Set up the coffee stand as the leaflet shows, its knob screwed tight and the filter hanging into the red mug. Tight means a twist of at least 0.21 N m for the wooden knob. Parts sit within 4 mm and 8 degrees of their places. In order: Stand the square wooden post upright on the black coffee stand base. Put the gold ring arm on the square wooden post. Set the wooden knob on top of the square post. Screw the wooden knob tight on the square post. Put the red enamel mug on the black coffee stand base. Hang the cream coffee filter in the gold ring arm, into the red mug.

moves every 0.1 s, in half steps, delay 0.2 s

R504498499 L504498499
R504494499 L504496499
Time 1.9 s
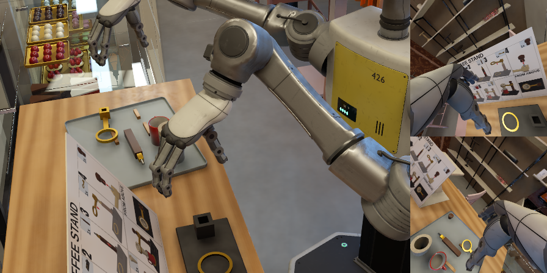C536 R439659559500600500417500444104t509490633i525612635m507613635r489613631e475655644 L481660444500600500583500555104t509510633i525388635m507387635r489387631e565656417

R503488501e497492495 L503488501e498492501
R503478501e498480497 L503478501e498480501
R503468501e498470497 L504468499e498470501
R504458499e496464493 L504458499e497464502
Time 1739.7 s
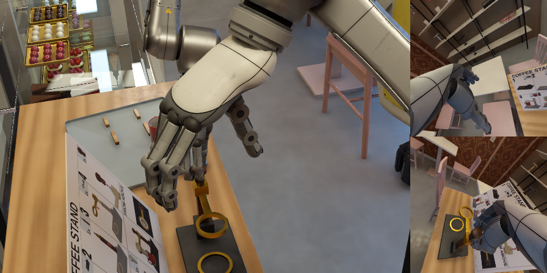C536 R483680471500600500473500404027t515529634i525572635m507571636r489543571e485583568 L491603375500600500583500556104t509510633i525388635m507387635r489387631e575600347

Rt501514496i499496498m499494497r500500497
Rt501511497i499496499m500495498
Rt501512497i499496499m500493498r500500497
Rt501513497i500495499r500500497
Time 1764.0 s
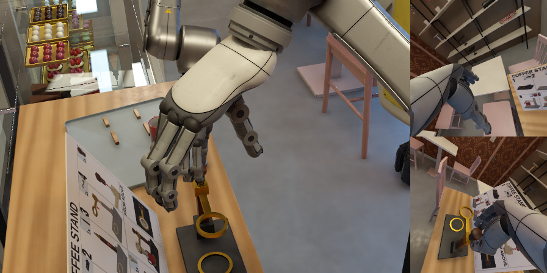C536 R483680471500600500473500404035t514526634i525576635m507576635r489543571e485583568 L491603374500600500583500556104t509510633i525388635m507387635r489387631e575600347

Rt501504500i500496500m500495500
Rt500499500i500497500
Ri500496500
Rt501507498i500499499m500497498r500500499
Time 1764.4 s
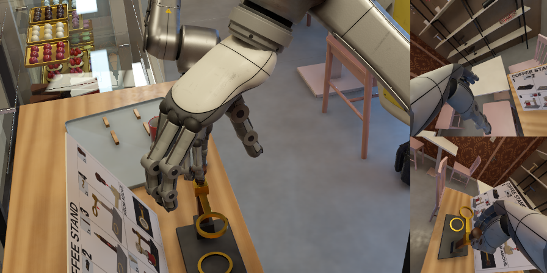C536 R483680471500600500473500404026t515528634i525571635m507570636r489543571e485583568 L491603375500600500583500556104t509510633i525388635m507387635r489387631e575600347

Rt501514497i500497499m500494497r500500497
Rt501513497
Rt501513497i499495499m500494498r500500497
Rt501515496i499494498m499492497r500500497
Rt500507498i500497499m500496498r500500499
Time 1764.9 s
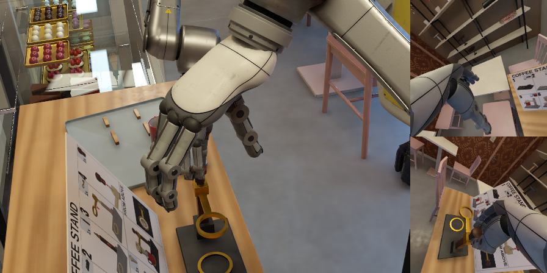C536 R483680471500600500473500404023t515531634i525570635m507570635r489543568e485583568 L491603375500600500583500556104t509510633i525388635m507387635r489387631e575600347

Rt500499500i500501500m501500500r500500502
Rm500501500r500500502
Ri500502500m500501500
Rt500499500m500501500
Ri500502500m500502500
Rt500497500i500503500m500504500
Ri500502500m500503500
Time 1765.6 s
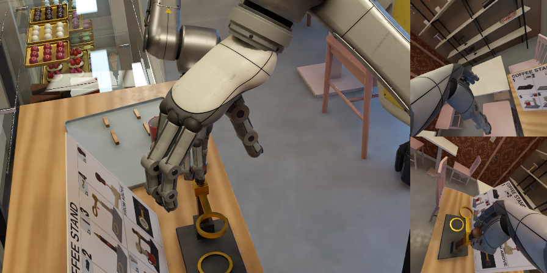C536 R483680471500600500473500404027t515529634i526572634m507571635r489543568e485583568 L491603374500600500583500556104t509510633i525388635m507387635r489387631e575600347

Rm500503500
Rt500499500i500502501m500502500r500500502
Rt500499500
Rm500501500r500500502
Ri500501500
Rt500499500r500500501
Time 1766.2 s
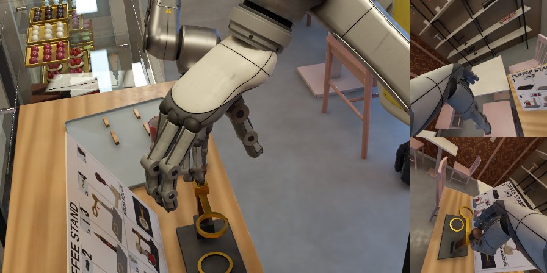C536 R483680471500600500473500404034t515526634i526576635m507576635r489543570e485583568 L491603374500600500583500556104t509510633i525388635m507387635r489387631e575600347

Rt500503500i500496500m500497500
Rt501504500i500495500m500495500
Ri500495500
Rt500503500i500495500m500495500
Rt500500501i500497500
Rt500505499i500498499m500498499
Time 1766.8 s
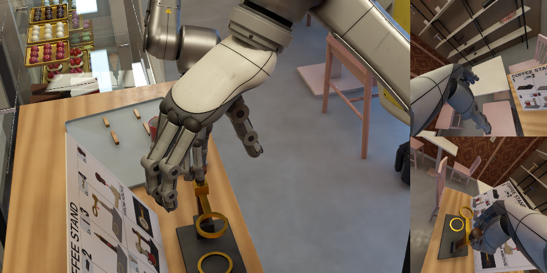C536 R483680471500600500473500404027t515529634i526572635m507572635r489543571e485583568 L491603375500600500583500556104t509510633i525388635m507387635r489387631e575600347

Rt501515496i499494498m499495497r500500497
Rt502523493i498491497m499491496
Rt502521493r500500497
Rt502522493i498488497m500490497r500500497
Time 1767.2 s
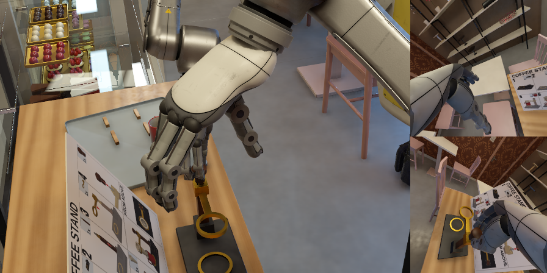C536 R483680471500600500473500404023t515531634i526569635m507570634r489543570e485583568 L491603374500600500583500556104t509510633i525388635m507387635r489387631e575600347

Rt502522493r500500497
Rt501521493r500500497
Rt501520494i499489497r500501497
Rt500510497i499495498m500495498r500500499
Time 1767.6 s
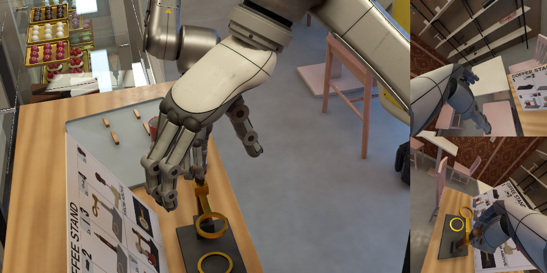C536 R483680471500600500473500404022t515531634i525569635m507569635r489543565e485583568 L491603374500600500583500556104t509510633i525388635m507387635r489387631e575600347

Rt500501500i499500500m500501500r500500502
Rt500499500i500501500
Ri500501500m500501500
Ri500501500m500501500
Rt500500499i500501500m500501500
